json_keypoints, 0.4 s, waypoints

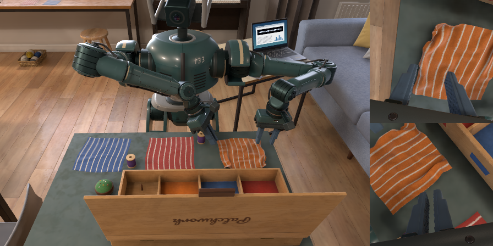R 329 105 92, 20 48 -85, 92 -39 0, 9. L 319 293 79, 0 -10 -100, 0 -100 10, 41. Base. Camera 1060 -9 746, -79 1 -62, 2 100 0
{"right": {"points": [304.5, 47.2, 194.3, 315.3, 110.6, 92.0, 341.8, 99.5, 92.0]}, "left": {"points": [318.6, 304.8, 198.6, 319.2, 262.5, 82.2, 319.1, 323.4, 76.2]}, "base": [0.0, 0.0, 0.000]}

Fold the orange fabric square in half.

{"right": {"points": [301.9, 5.0, 235.6, 314.8, 50.7, 124.1, 342.4, 29.7, 124.0]}, "left": {"points": [312.9, 307.3, 184.4, 313.5, 267.5, 67.8, 313.4, 323.1, 62.2]}, "base": [-0.1, -0.1, 0.000]}
